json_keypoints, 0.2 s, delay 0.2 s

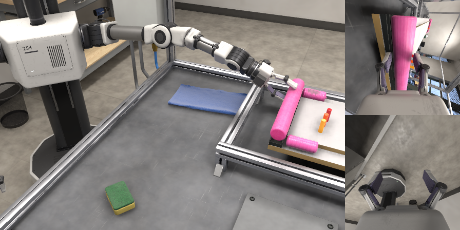R 680 -247 -26, 0 0 -100, 0 -100 0, 96. L 737 831 163, 65 64 -41, 29 29 91, 54. Camera 1560 158 824, -77 22 -60, 31 95 -4
{"right": {"points": [680.2, -246.6, 93.8, 679.9, -188.9, -26.3, 679.9, -304.9, -26.0]}, "left": {"points": [659.8, 754.1, 212.0, 748.2, 842.1, 197.0, 726.6, 820.8, 129.1]}}

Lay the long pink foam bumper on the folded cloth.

{"right": {"points": [678.9, -247.5, 94.2, 678.7, -189.6, -25.8, 678.7, -305.6, -25.7]}, "left": {"points": [659.0, 754.0, 212.6, 745.1, 839.6, 190.1, 728.1, 822.8, 136.8]}}
